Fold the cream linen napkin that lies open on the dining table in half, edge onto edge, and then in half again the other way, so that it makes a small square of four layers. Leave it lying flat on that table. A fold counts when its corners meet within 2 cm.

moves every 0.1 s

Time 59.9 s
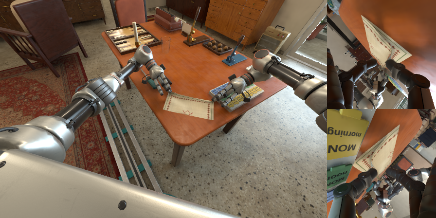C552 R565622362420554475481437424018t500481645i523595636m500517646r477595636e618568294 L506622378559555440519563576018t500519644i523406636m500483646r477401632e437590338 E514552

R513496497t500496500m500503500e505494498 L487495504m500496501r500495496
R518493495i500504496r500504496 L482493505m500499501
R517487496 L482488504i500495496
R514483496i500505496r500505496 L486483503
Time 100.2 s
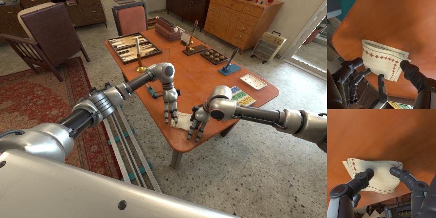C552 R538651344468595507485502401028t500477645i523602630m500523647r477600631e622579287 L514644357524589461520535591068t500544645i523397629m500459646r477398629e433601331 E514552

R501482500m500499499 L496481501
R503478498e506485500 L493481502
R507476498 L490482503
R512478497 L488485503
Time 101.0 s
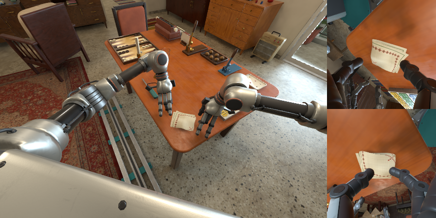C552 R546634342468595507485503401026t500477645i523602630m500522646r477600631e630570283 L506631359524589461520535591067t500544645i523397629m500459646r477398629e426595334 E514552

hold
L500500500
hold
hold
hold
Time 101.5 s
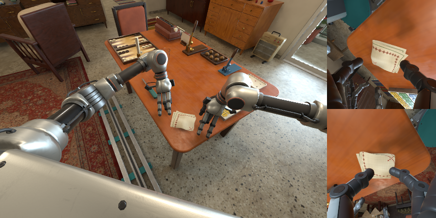C552 R546634342468595507485502401026t500477645i523602630m500522646r477600631e630569283 L506631359524589460520535591067t500544645i523397629m500459646r477398629e425595334 E514552

R499501502t500494500m500506500 L503501499t500506500m500494501
R497503504500501500500t500488500m500511500 L506502499500499500500t500507500m500492501
R494506507500503500500t500483500m500516500 L510504498500497500500
R491509509499505500500t500481500m500518500 L514505497500496500500m500497500
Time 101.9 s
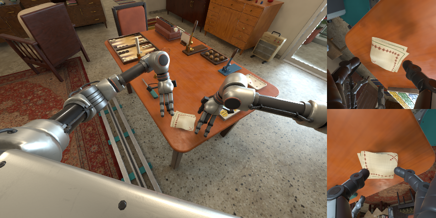C552 R545636344468595508482502402050t500466645i523602630m500533647r477600631e629570284 L509632358525589461517536592080t500549645i523397629m500452647r477398629e427596334 E514552

R491511510499505500500 L515507496500496500500
R492513509500505500500 L514508496500497499500
R494514508500505500500t500495500 L513510497500497499500
R494515506500504500500 L511512498500496500500
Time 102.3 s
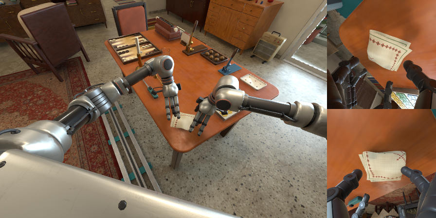C552 R541642348469595509475501403071t500455645i523602630m500544646r477600631e624574287 L515636357528588462513536593081t500550645i523397629m500451647r477398629e431598334 E514552

R496517504500503500500m500501500 L508514498
R498517502501502500500 L505515498501498500500
R499513500 L503512499
R500508500500501500500 L501508500
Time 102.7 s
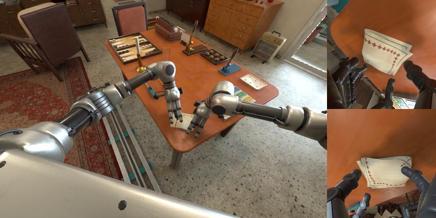C552 R540648349469595510472501404072t500454645i523602630m500544647r477600631e622578288 L517642356528589464510535593081t500550645i523397629m500451647r477398629e432600332 E514552

R500507500 L500507500
R500508500 L500508500
R500507500 L500508500
R500505500 L500507500
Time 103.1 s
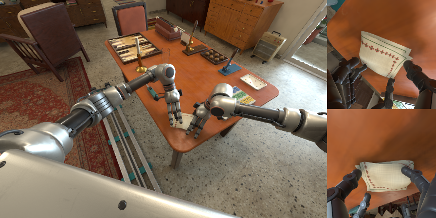C552 R540651349469595510472501404072t500454645i523602630m500544647r477600631e622580288 L517645356529589464510535593081t500550645i523397629m500451647r477398629e432601332 E514552

R500503500 L500506500
R500502500 L500505500
R500502500 L500504500
L500503500
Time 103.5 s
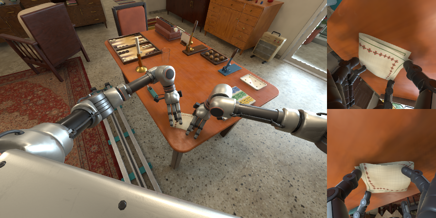C552 R540652349469595510472501404072t500454645i523602630m500544646r477600631e622580288 L518647356529589464510535593081t500550645i523397629m500451647r477398629e432602331 E514552

hold
hold
R500502500500500500500 L500502501499500500500t500497500m500504500
R500502500499500500500 L500503502t500491500i500501501m500512500r500502502
Rm500501501 L499503502t500479498i500504503m500529496r500505505
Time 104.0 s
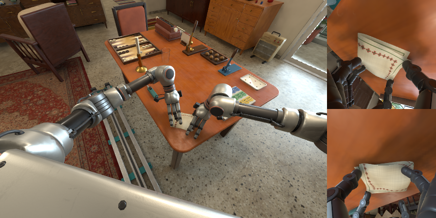C552 R540652349469595509472500404072t500454645i523602630m500544646r477600631e621580288 L518647357529589464510535593070t500546645i523398629m500458647r477398630e432602331 E514552

L498503501t500468494i500507506m500543488r500506505
L497501500t500504500i500499499m500492500r500498498
L496500499
L495500499r500495496
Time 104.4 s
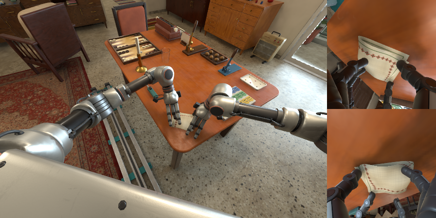C552 R540652349469595509472500404072t500454645i523602630m500544647r477600631e621580288 L516648356529588463510535593059t500540645i523399630m500463647r477398630e431602331 E514552

L495500498
L496501498t500507500
Rm500502500 L496501498t500506500
L495501498
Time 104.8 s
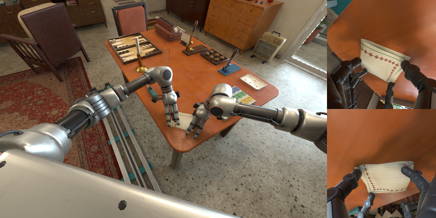C552 R540652349469595509472500404072t500454645i523602630m500544647r477600631e621580288 L514647356529589464510535593073t500546645i523398630m500455647r477397629e429603331 E514552

L496502498t500505500
L497502498
L498502498500500500500
Rm500502501 L498504498504500500500
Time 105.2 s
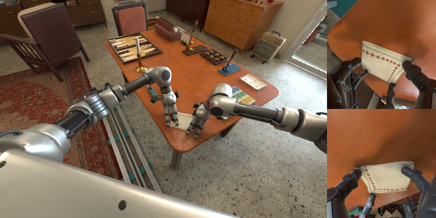C552 R540652349469595509472500404072t500454645i523602630m500544646r477600631e621580288 L513648355529589465511533594075t500548645i523398629m500455647r477397629e427603330 E514552

L499506497509500499500
Rm500503501 L499507497512500499500t500502500
Rm500503500 L499508497514500499500
L499507498514499499500
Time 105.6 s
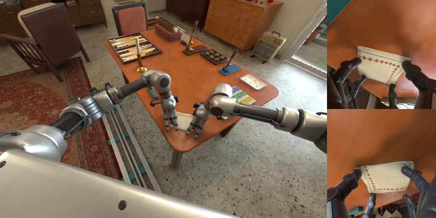C552 R540652349469595509472500404072t500454645i523602630m500544647r477600631e621580288 L513650354531594483511514598074t500547645i523398629m500455647r477397629e421604329 E514552

L499507498513499498500
L500506499510500499500t500501501e491506493
L500504499507500499500
L500503500505500500500
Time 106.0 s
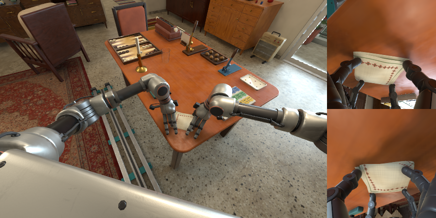C552 R540652349469595509472500404073t500454645i523602630m500545647r477600631e621580288 L513652353533594497511499599076t500549645i523398629m500455646r477397629e417606326 E514552

L500503500503500500500t500499500
Lt500498499
hold
hold
L500500501
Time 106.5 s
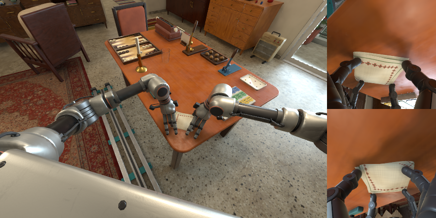C552 R540652349469595509472500404073t500454645i523602630m500545647r477600631e621580288 L513652353533594498511498599074t500547645i523398629m500455646r477397629e416606326 E514552

R501501500 L500496501
R501498500 L501490500
R500494500 L500483500
R500486500m500499500 L498479500
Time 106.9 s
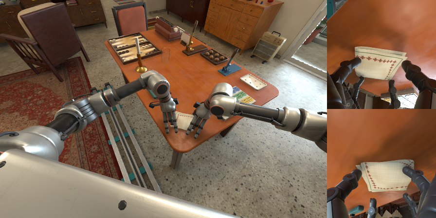C552 R540650349469595509472500404074t500454645i523602630m500546647r477600631e621579288 L513646353533595499511498599074t500547645i523398629m500455647r477397629e416605327 E514552

R500480500 L496477501
R503475499m500498500e506485500 L493476502
R508473498e509482498 L490477503
R512473497e511484495 L489480503
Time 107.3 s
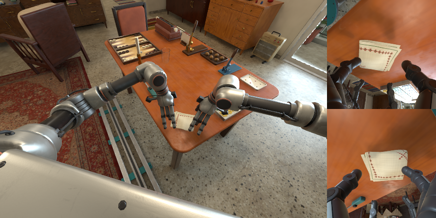C552 R543639348469595509472500404073t500454645i523602630m500545647r477600631e624573287 L509636354533595499511497599074t500547645i523398629m500455647r477397629e414600329 E514552

R515475496e513485492 L488484503
R516481496 L489489503
R513488497 L491493503
R508494499 L495496501
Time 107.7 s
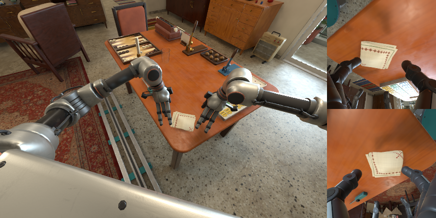C552 R549631347469595509472500404073t500454645i523602630m500545647r477600631e630568284 L505632356533595499511498599074t500547645i523398629m500455647r477397629e410598329 E514552

hold
R500500500
hold
R501499500t500497500m500503500 L499500501t500503500m500497500
R506496498t500491500m500509500 L494497502t500508500m500492500
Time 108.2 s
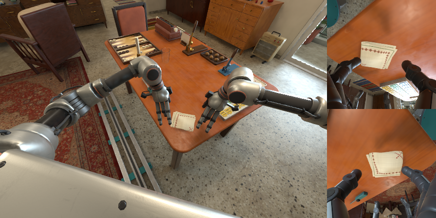C552 R550631347469595509472500404075t500453645i523602630m500546647r477600631e630568283 L504631356533595499511498599076t500548645i523398629m500454647r477397629e410597329 E514552

R514492496t500486500m500514500 L486492504t500514501m500486500
R528485493t500483500m500516500 L472484507t500516501m500485500
R540478490 L460478510t500512500
R545475488 L455475511
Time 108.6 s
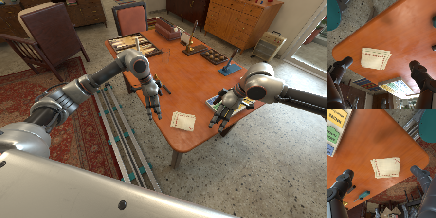C552 R563623343469595509472500404107t500437645i523602630m500562647r477601631e637564276 L490624359533594499511497599106t500563645i523398629m500438647r477397629e401593328 E514552

R544475489 L456475511
R537480490t500499500e518485474 L463479510
R529484493 L471485508
R520490496 L480490506
